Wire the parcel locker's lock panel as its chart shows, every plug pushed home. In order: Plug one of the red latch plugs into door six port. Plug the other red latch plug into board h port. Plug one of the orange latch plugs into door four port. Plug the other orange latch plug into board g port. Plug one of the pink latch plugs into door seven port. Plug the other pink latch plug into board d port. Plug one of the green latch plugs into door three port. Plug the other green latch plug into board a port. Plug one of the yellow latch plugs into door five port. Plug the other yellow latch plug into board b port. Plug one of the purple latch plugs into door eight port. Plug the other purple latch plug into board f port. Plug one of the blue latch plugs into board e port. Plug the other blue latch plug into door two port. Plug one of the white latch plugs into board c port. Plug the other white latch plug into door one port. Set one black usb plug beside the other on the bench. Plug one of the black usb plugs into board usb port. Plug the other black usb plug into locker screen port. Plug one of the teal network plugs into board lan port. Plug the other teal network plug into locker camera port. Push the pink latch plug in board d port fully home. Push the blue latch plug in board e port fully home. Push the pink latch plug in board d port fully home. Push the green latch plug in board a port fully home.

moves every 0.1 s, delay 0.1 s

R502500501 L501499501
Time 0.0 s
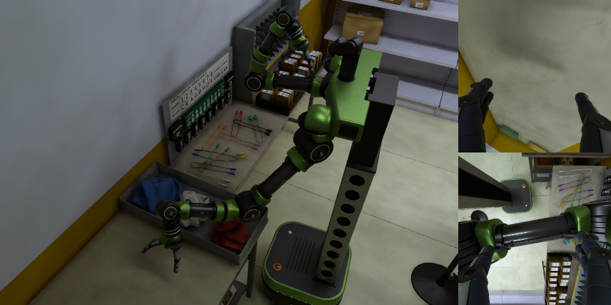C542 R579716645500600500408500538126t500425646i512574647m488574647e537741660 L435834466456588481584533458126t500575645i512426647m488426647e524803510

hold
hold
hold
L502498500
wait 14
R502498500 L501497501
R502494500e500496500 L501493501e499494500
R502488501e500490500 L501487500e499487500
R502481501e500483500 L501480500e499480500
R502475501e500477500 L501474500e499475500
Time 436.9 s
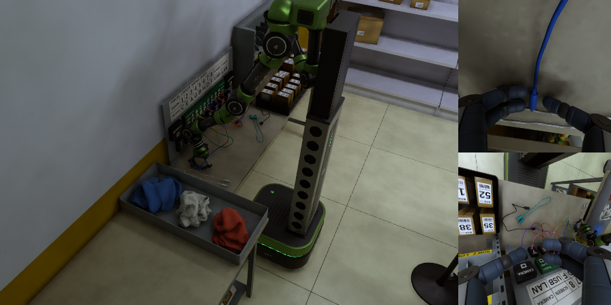C542 R571778763469588465479457412022t500480630i512518631m488519630e613763698 L463869632490598486591503458021t500519628i512482630m488481630e512755630

L501505500
Lt500497502i500504501m500505500
Li500504501m500505500
Lt500498502m500505500
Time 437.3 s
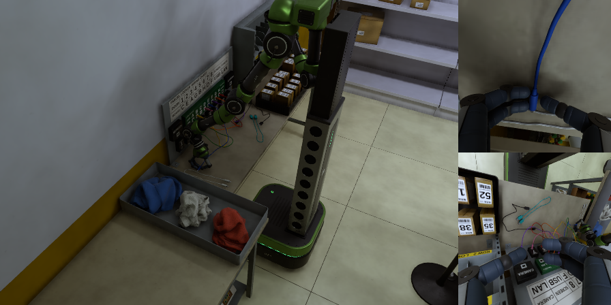C542 R571778763469588465479457412022t500480630i512518631m488519630e613763698 L462869632490599486591503458012t500515627i512486629m488487631e512755630

Lt500498502i500503501m500505500
Lt500503502i500503502m500502500
Lt500503502i500498502
Lt500498500i500501500m500503498
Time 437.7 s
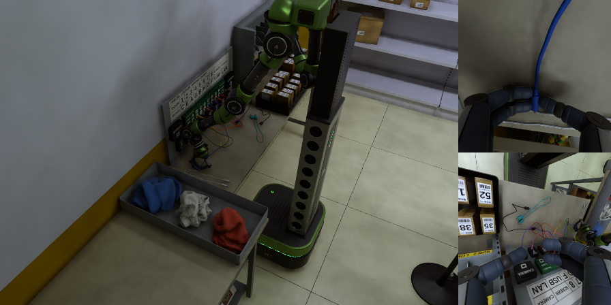C542 R571778763469588465479457412022t500480630i512518631m488519630e613763698 L462869632490599486591503458008t500514627i512490629m488490631e512755630

Lt500493497i500503499m500506496
Lt500490495i500506498m500509495
Li500506498
L501501499t500492497
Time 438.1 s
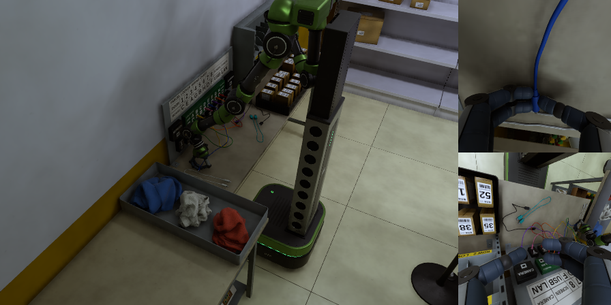C542 R571778763469588465479457412022t500480630i512518631m488519630e613763698 L462870632490599486591504458004t500512626i512490628m488491630e512755630

L501499499
L500498499
L500496499
L500493499t500492496i500507497m500509495
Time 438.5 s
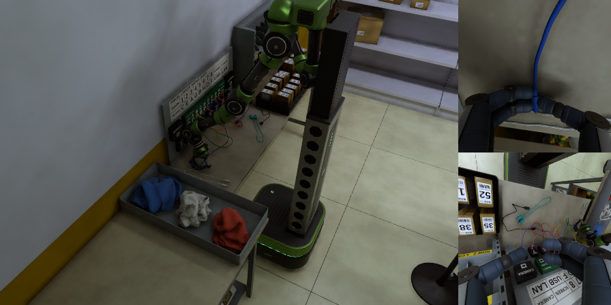C542 R570778763469588465479457412022t500480630i512518631m488519630e613763698 L462869632490598486591504458004t500512627i512490629m488491630e513755629

L501491500t500493497i500506498m500508496
L502492500t500495498i500505498m500507497
hold
hold
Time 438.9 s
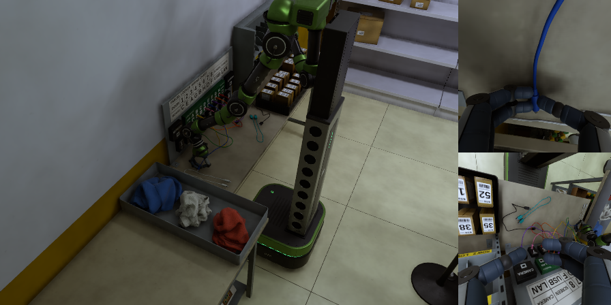C542 R570778763469588465479457412022t500480630i512518631m488519630e613763698 L462867632490598486591504458004t500512627i512490630m488491631e516757628

Lt500494497
hold
hold
L502491500
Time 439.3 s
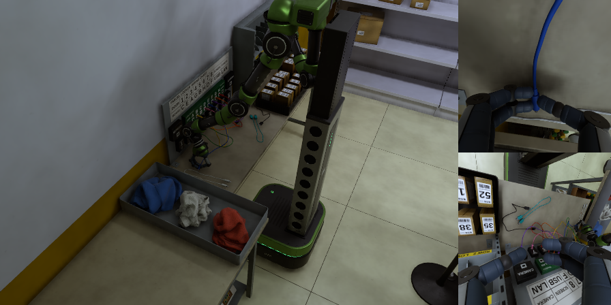C542 R570778763469588465479457412022t500480630i512518631m488519630e613763698 L462867632490598486591504458004t500512627i512490630m488492631e516757629

L503481501501501501500
L506473503503504506500
L508469506506510512500
L512469510509520515500t500493496i500506497m500508495
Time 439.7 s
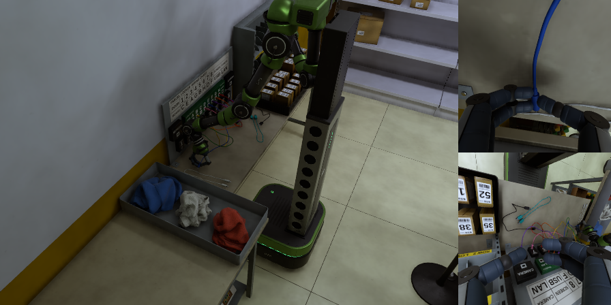C542 R570778763469588465479457412022t500480630i512518631m488519630e613763698 L463861633486598488590507456004t500512627i512490630m488492631e529762625

L515471515511530515500t500492496i500507497m500509495
L516476519510537513500t500491495i500508496m500510494
L515481521508542510500
L512486522505544508500t500491495i500508496
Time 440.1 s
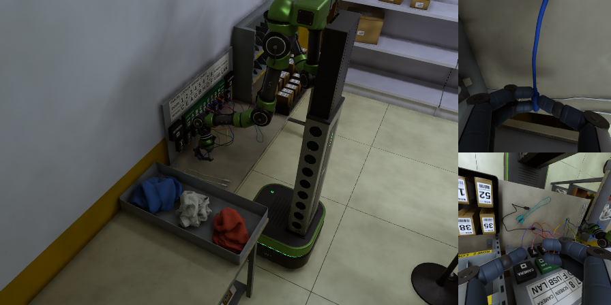C542 R571778763469588465479457412022t500480630i512518631m488519630e613763698 L467852638470595507568526432003t500511627i512490630m488492631e549765619

L509489523503545506500t500494497i500506497m500508496
L505491523500545504500m500507496
L502493524498545503500
L498495525495545502500
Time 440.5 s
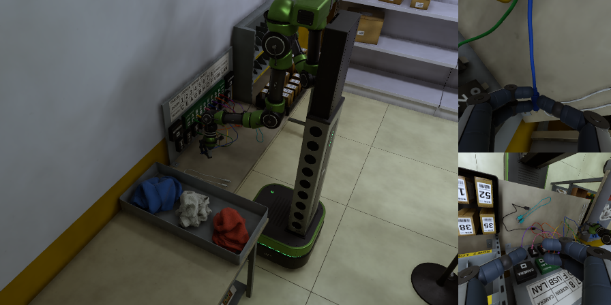C542 R570778763469588465479457412022t500480630i512518631m488519630e613763698 L469849646473593525525532408003t500511627i512490630m488492631e556765617

L494497526494545502500
L489499526492544502500
L485501526491544501500
L480502528490541500500
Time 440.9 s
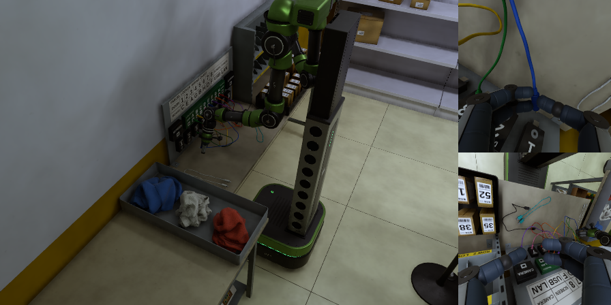C542 R571778763469588465479457412022t500480630i512518631m488519630e613763698 L467848655485595529476525406003t500511627i512490630m488492631e552765619

L477504529490536499500
L475505527492525500500
L477506522
L484504514t500493496i500507496m500508495
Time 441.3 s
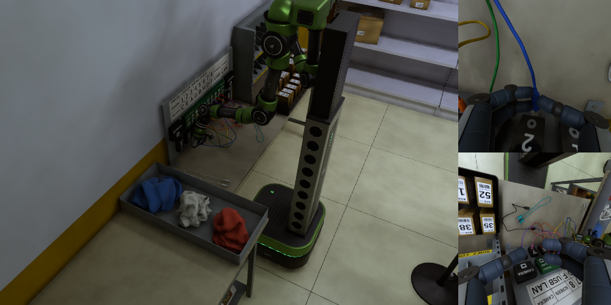C542 R570778763469588465479457412022t500480630i512518631m488519630e613763698 L460850664496597522443516420003t500511627i512490630m488492631e541764625

L492502506500501500500t500493497i500506497
Lt500494497
L500499500
hold
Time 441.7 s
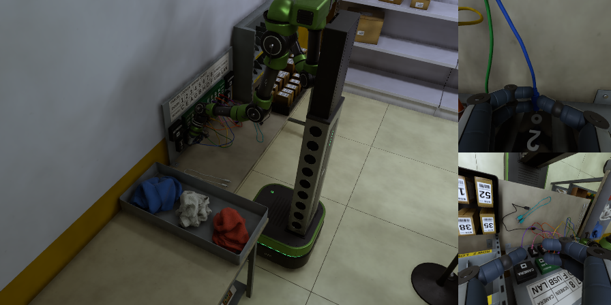C542 R570778763469588465479457412022t500480630i512518631m488519630e613763698 L457851667496598521441515421003t500511627i512490630m488492631e538763627

hold
L497499501499500500500
L494498502499500499500
L493498503
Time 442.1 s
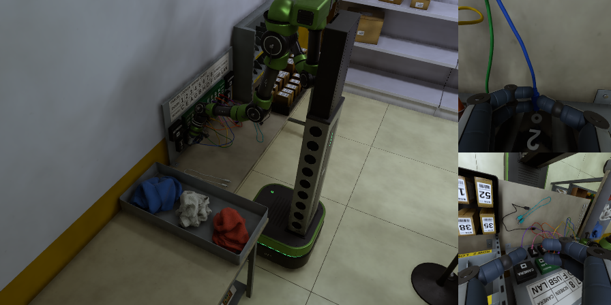C542 R571778763469588465479457412022t500480630i512518631m488519630e613763698 L456851667496598521441515421003t500511627i512490630m488492631e537763628

L494499503
L495499503
L495499503
L495499502
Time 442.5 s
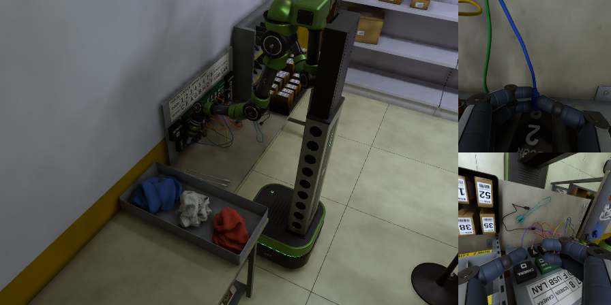C542 R570778763469588465479457412022t500480630i512518631m488519630e613763698 L454850668497598521441515421003t500511627i512490630m488492631e535763629

L494500503
L493499503
L492499504500500500500t500492496i500507496m500509495
L491499505t500491495i500508495m500510494
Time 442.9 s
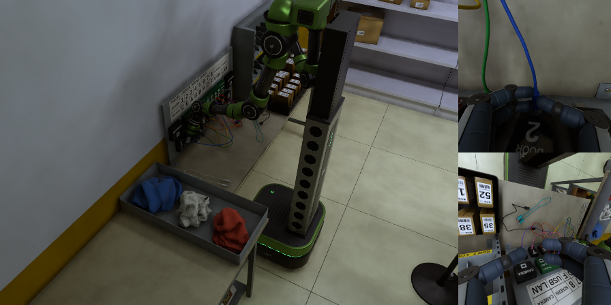C542 R571778763469588465479457412022t500480630i512518631m488519630e613763698 L452851669497598520441515421003t500511627i512490631m488492631e533762630

L490499505i500509495
L490499505
L490498505
hold
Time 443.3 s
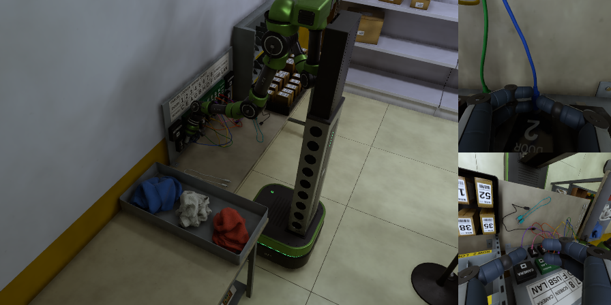C542 R571778763469588465479457412022t500480630i512518631m488519630e613763698 L451851670498598520441515421003t500511627i512490631m488491631e531761631

L496498502
L499498500
L503498498
hold
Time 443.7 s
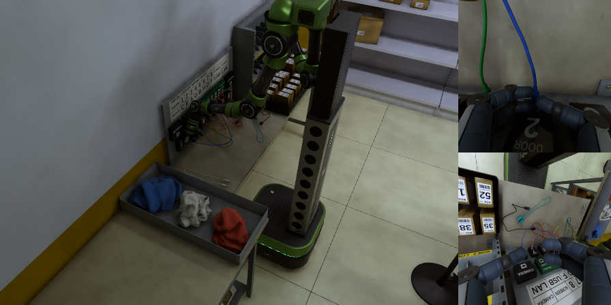C542 R571778763469588465479457412022t500480630i512518631m488519630e613763698 L451851670497598521441515421003t500511627i512490631m488492631e531762631

L501499499
Lt500494497i500506496m500508495
Li500507496
Li500506496
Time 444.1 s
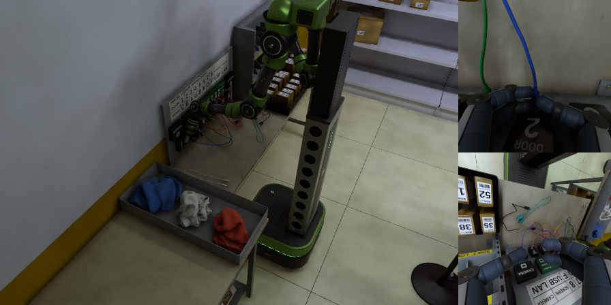C542 R570778763469588465479457412022t500480630i512518631m488519630e613763698 L451851670497598521441515421003t500511627i512490631m488492631e532762631

L500499500
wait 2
Lt500497499i500503498m500504498
Lt500499500i500501500m500501500
Lt500502500i500498500m500498500
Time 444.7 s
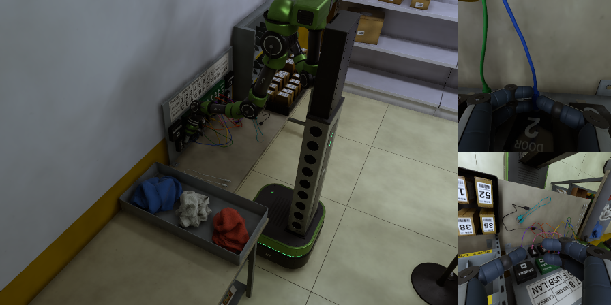C542 R571778763469588465479457412022t500480630i512518631m488519630e613763698 L451850670497598520441515421004t500511627i512490631m488491632e532762631

Lt500503500i500497500m500497500
Lt500504500i500496500m500496500
Lt500508501i500492500m500490500
Lm500492499
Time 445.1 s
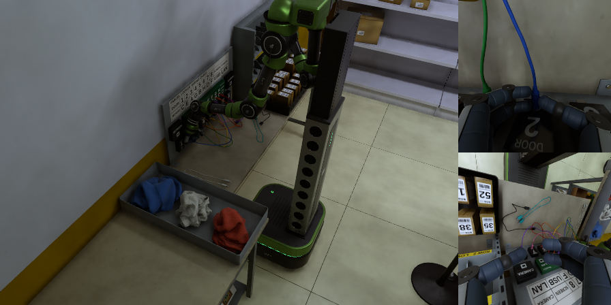C542 R570778763469588465479457412022t500480630i512518631m488519630e613763698 L451850670497598521441515421012t500515628i512486631m488487632e532762631

Lt500504501
Lt500501501
hold
L503494497t500500501
L507485494
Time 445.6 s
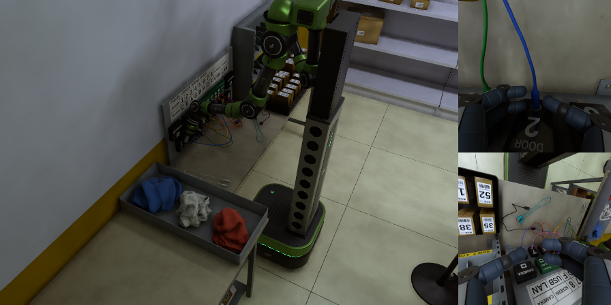C542 R571778763469588465479457412022t500480630i512518631m488519630e613763698 L451850670497598521441515421022t500520629i512481631m488481631e532762631

L516475488502497502500
L528467481507493505500
L541460475513485507500
L551454470519476509500
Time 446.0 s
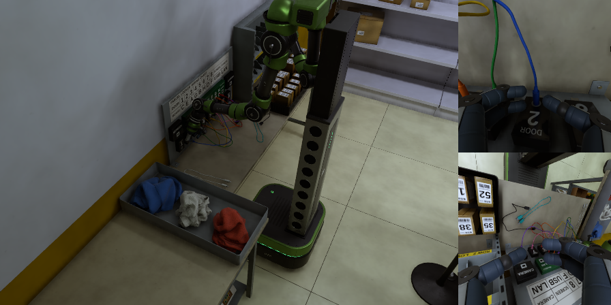C542 R570778763469588465479457412022t500480630i512518631m488519630e613763698 L456842666493597524444516419022t500520630i512481631m488481631e545765622

L557450467524467508500
L560449465527461506500
L557451465527456503500
L551455466527453500500
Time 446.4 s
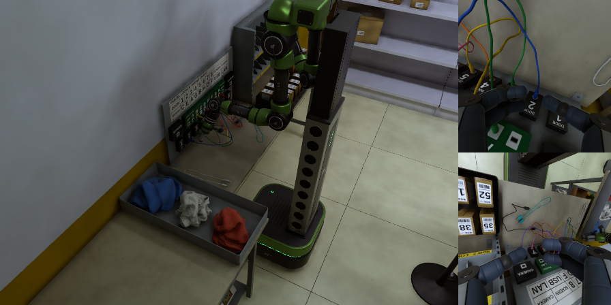C542 R571778763469588465479457412022t500480630i512518631m488519630e613763698 L474827656473587542474535410022t500520630i512480631m488481631e573762608

L527469471525452497500
L490488477522451495500
L464504476520450494500
L456511467518449493500
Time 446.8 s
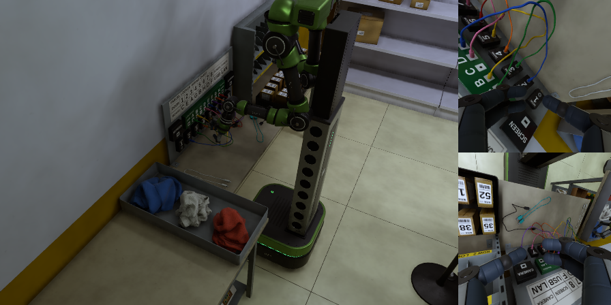C542 R571778763469588465479457412022t500480630i512518631m488519630e613763698 L480817647451575543522559422022t500520630i512480631m488481631e582760608

L465510453516448493500
L479506442514448493500
L492503434513447494500
L501502431513447494500
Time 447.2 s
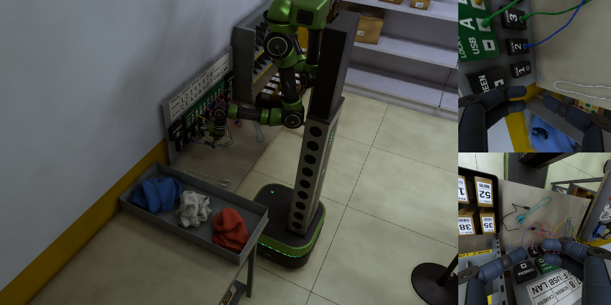C542 R570778763469588465479457412022t500480630i512518631m488519630e613763698 L468820631436574523563567461022t500520630i512480631m488481631e578762616

L508502430513447494500
L514503431513447494500
L522508438513448492500
L531516449513448489500
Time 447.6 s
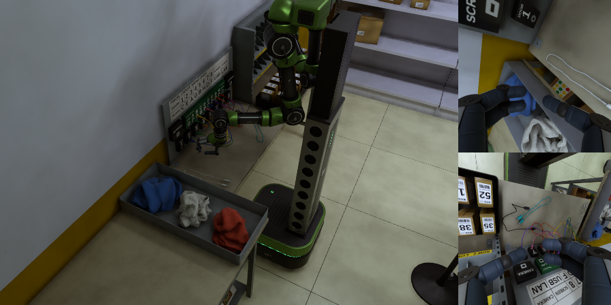C542 R571778763469588465479457412022t500480630i512518631m488519630e613763698 L470821608436577495575564514022t500520630i512480631m488481631e577762623

L541526466515451484500
L550536484516454480500
L552545499516458476500
L550552509516463473500
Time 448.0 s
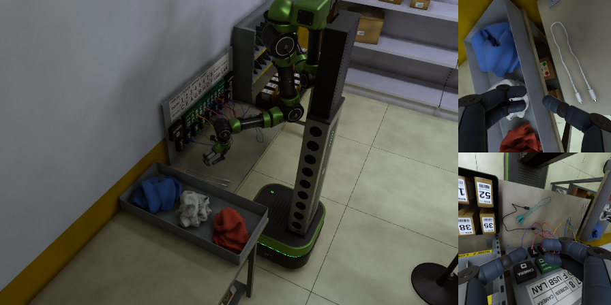C542 R571778763469588465479457412022t500480630i512518631m488519630e613763698 L484831597459589480563544563022t500520630i512480631m488481631e576762626

L538556510514469471500
L521558507513475471500
L508553503511482474500
L501543500508489481500
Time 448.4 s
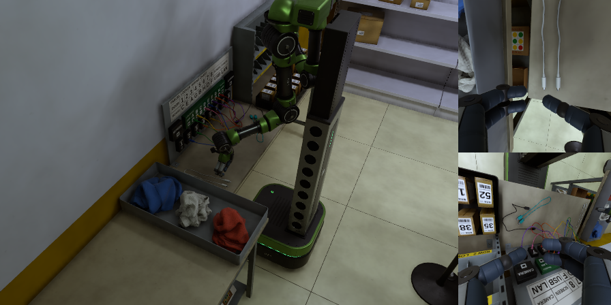C542 R571778763469588465479457412022t500480630i512518631m488519630e613763698 L496849600495599486546514588022t500520630i512480631m488481631e564764622

L500530500505494489500
L501516500
hold
hold
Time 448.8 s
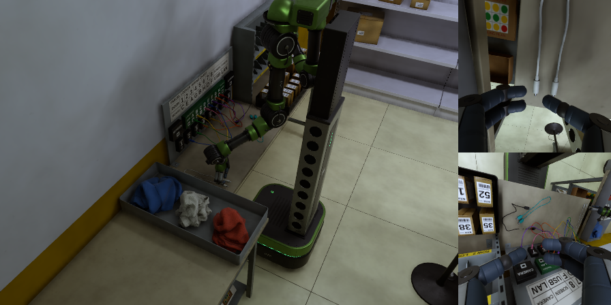C542 R570778763469588465479457412022t500480630i512518631m488519630e613763698 L496859600509599492540503591022t500520630i512480631m488481631e555765619

L501500500500500500500
hold
hold
L501508499
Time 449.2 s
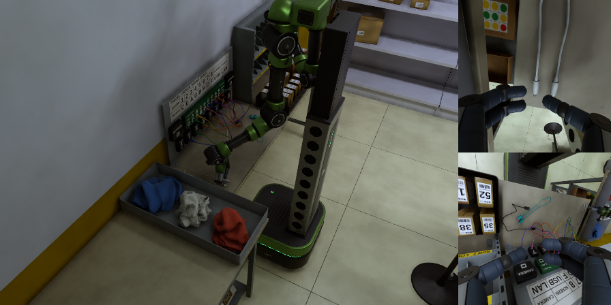C542 R571778763469588465479457412022t500480630i512518631m488519630e613763698 L497859600510599492540503592022t500520630i512480631m488481631e555765619

L502516499500499500500
L503522499
L503523499500498500500
L502520500
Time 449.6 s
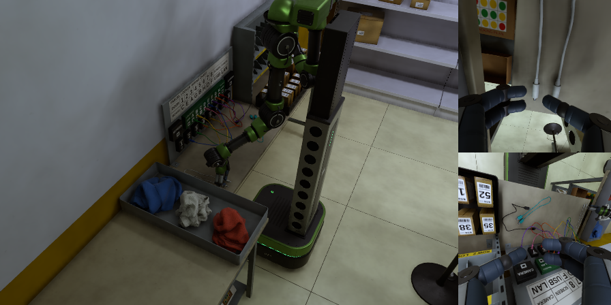C542 R571778763469588465479457412022t500480630i512518631m488519630e613763698 L497865600510599492539503592022t500520630i512480631m488481631e552765617

L501516500
L500511500
L500508500
Lt500497501i500505500m500504500
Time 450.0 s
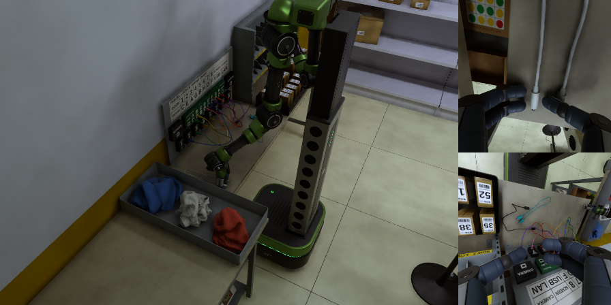C542 R571778763469588465479457412022t500480630i512518631m488519630e613763698 L497869600510599493538503592021t500519628i512481631m488481631e550765616

Lm500505500
Lt500497502m500505500
Lt500497502i500504501m500505500
Li500504501m500505500
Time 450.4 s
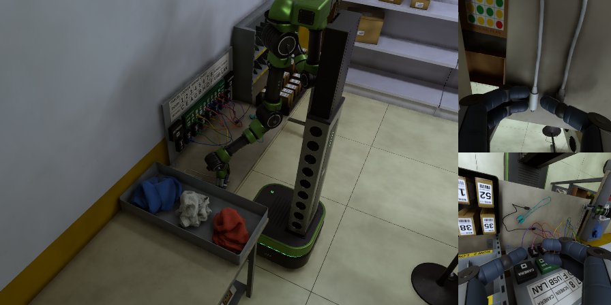C542 R571778763469588465479457412022t500480630i512518631m488519630e613763698 L497869600510599493538503592012t500515627i512486630m488486631e550765616

Lt500498502i500504501m500505500
Lt500502502i500504501m500503500
Lt500500501i500501500m500502499
Lt500495498i500503499m500505497
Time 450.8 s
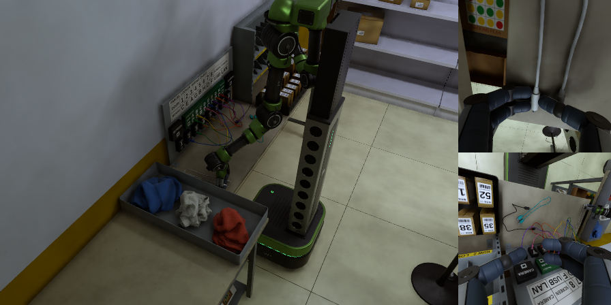C542 R571778763469588465479457412022t500480630i512518631m488519630e613763698 L497869600510599493538503592008t500514628i512489630m488489631e550765616

Lt500491495i500506497m500508495
Lt500490495m500508495
L500502499
L500500499t500492497i500506498
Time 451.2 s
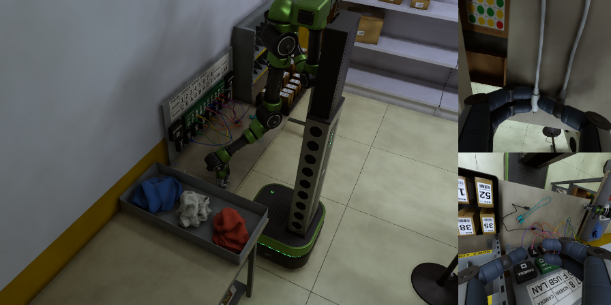C542 R571778763469588465479457412022t500480630i512518631m488519630e613763698 L497870600510599492538503592005t500512626i512489628m488490630e550765616

L499498499m500508496
L499497499
L500494499
L501491500t500496498i500505498m500506497
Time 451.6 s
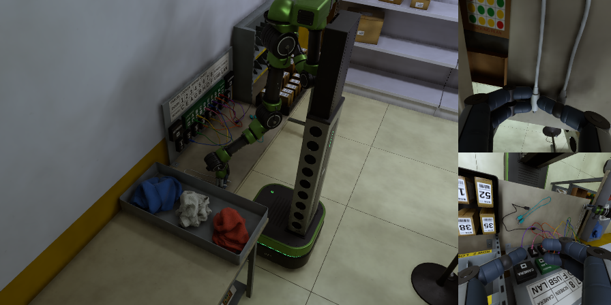C542 R570778763469588465479457412022t500480630i512518631m488519630e613763698 L497869599510599492538503592005t500511627i512489629m488490630e550765616

L501492500
L501495500
Lt500494498
hold
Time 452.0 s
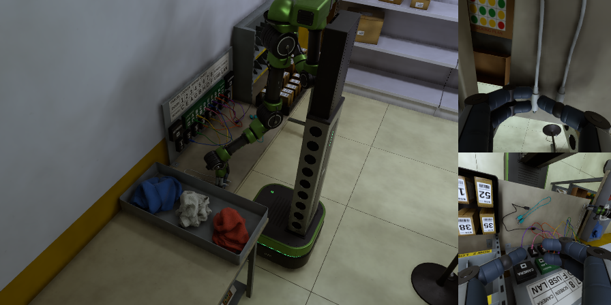C542 R571778763469588465479457412022t500480630i512518631m488519630e613763698 L497867600510599492538503592006t500512627i512489630m488490631e551765617

hold
L500491500
L498481502500501501500
L496469505498505505500
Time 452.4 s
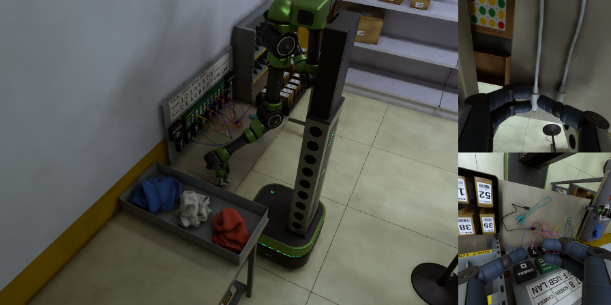C542 R570778763469588465479457412022t500480630i512518631m488519630e613763698 L496865600510599492539503592006t500512628i512489630m488490631e552765617

L493461509496511509500
L487457514495520514500t500493496i500507497m500507497
L481458519494529517500t500492495i500507496m500508496
L476461522494535518500t500491495i500508496
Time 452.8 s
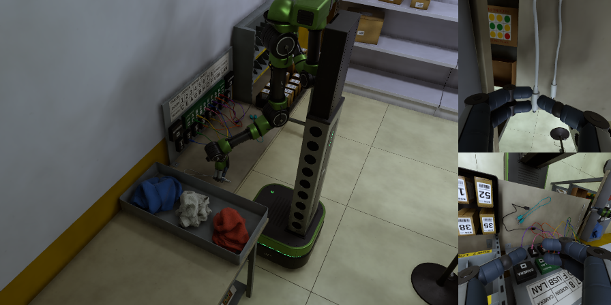C542 R571778763469588465479457412022t500480630i512518631m488519630e613763698 L492852603495599487554514583005t500512628i512489630m488490631e563765621

L473464524494539518500t500491494i500509495m500509495
L472467525494540516500
L473469527494541515500
L476471529494541513500
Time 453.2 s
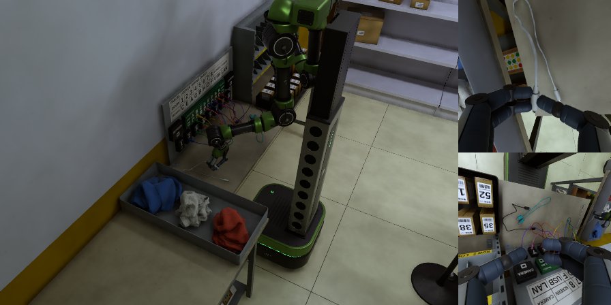C542 R571778763469588465479457412022t500480630i512518631m488519630e613763698 L484842610473595487578530555005t500511627i512489630m488490631e569764620

L479472530494541512500
L484473532494541510500
L488474534494542509500
L492475535494542508500
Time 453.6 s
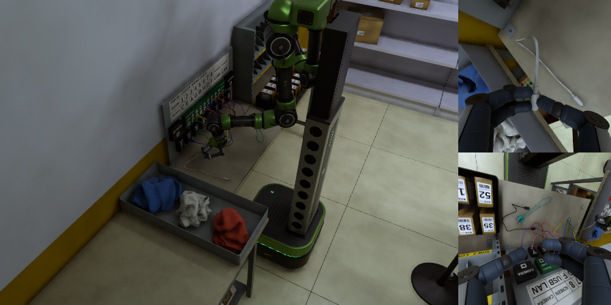C542 R571778763469588465479457412022t500480630i512518631m488519630e613763698 L476831622455589499589545507005t500511627i512489630m488490631e571763617

L495476536494542507500
L498477536493542507500t500492496m500508496
L500477537492542506500t500494498i500507497m500507497
L503478537492542505500
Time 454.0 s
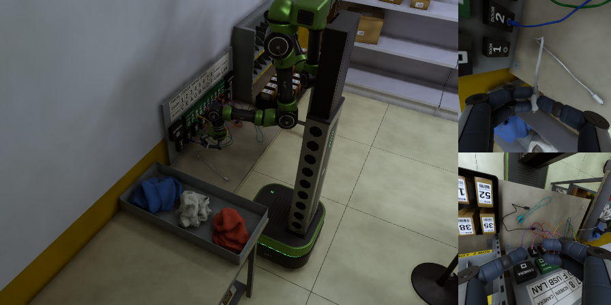C542 R571778763469588465479457412022t500480630i512518631m488519630e613763698 L474825633452587513580550467005t500511627i512489630m488490631e571763614

L504479538491542504500t500494497
L504480539491542504500
L504481540490542504500
L504481542490542503500
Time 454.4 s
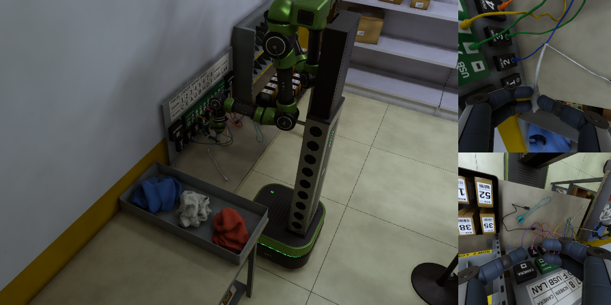C542 R571778763469588465479457412022t500480630i512518631m488519630e613763698 L475817648458587528548547426005t500512628i512489630m488490631e569763611

L505483543489542502500
L505487546488541502500
L505491548487541501500
L505496551486540499500
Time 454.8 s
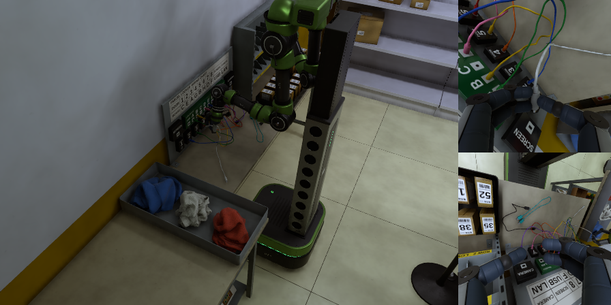C542 R571778763469588465479457412022t500480630i512518631m488519630e613763698 L477813661469589533512538408005t500512628i512489630m488490631e562764611

L505501554484540497500
L503507557482538495500
L500513559480536494500
L493518556480530492500
